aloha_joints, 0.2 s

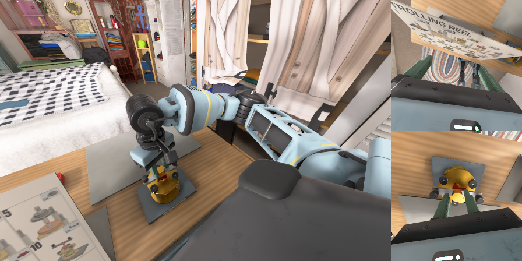R joints 110 37 -77 116 -90 101 -117, 436 -137 144, 0 0 -100, -27 96 0, 34. L joints 4 137 40 105 133 -86 40, 436 283 338, 0 0 -100, 0 -100 0, 110. Torso joints 407. Base. Head -42 39. Camera 177 -57 504, 58 -52 -63, -66 -75 0
[0.064, 2.400, 0.704, 1.832, 2.327, -1.496, 0.692, 1.00, 1.928, 0.639, -1.341, 2.021, -1.575, 1.756, -2.039, 0.31, 0.407, 0.000, 0.000, 0.000, -0.726, 0.682]

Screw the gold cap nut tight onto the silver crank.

[0.064, 2.401, 0.704, 1.832, 2.327, -1.495, 0.693, 1.00, 1.927, 0.639, -1.340, 2.021, -1.576, 1.756, -2.057, 0.07, 0.407, 0.000, 0.000, 0.000, -0.727, 0.682]
